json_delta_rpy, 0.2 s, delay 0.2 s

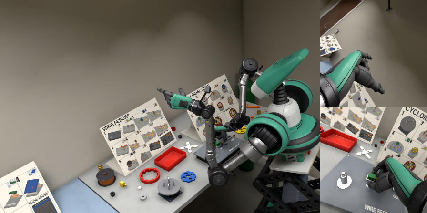R 381 101 59, 13 26 -96, 97 -24 7, 15, tips 15 26 124, 16 67 126, 6 44 74, -10 40 66, -21 39 59. L 505 329 487, 86 -49 15, -44 -85 -29, 72, tips 15 12 123, 15 -105 124, 6 -44 75, -10 -40 68, -21 -38 62. Base. Camera -353 1464 1169, 56 -68 -48, -81 -58 -12

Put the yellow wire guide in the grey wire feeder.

{"right": {"position": {"x": 0.2, "y": 0.1, "z": 10.6}}, "left": {"position": {"x": 3.8, "y": 4.2, "z": -6.1}, "rotation": {"roll": 1.2, "pitch": 2.2, "yaw": 0.5}, "grip": 0.64, "thumb": {"thumb_x": 0.0, "thumb_y": -6.7, "thumb_z": 1.9}, "index": {"index_x": 0.1, "index_y": 13.3, "index_z": 1.5}, "ring": {"ring_x": 0.0, "ring_y": -1.0, "ring_z": -0.7}, "little": {"little_x": -0.1, "little_y": -1.0, "little_z": -0.1}}}
